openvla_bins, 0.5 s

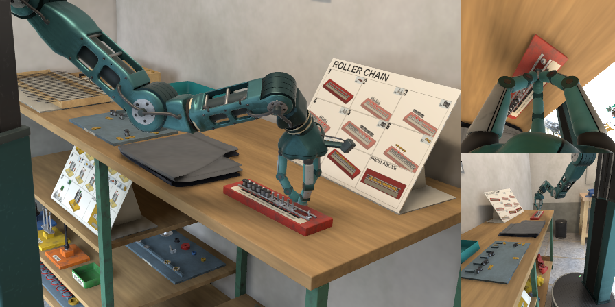R 146 88 1243, 1 93 36, -75 24 -61, 2, tips 0 -9 153, 9 5 152, -8 4 152. Base. Camera 551, 3 -94 -33

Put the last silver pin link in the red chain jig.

127 143 131 143 133 109 0 128 127 128 128 129 128 128 128 128 128 128 128
